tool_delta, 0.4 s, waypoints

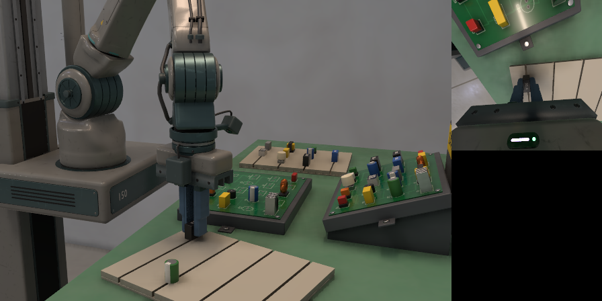R -46 294 716, 0 100 0, 81 0 -58, 13. Camera 327, 0 24 97, 100 -1 0

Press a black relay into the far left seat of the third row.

R524494444500500499487
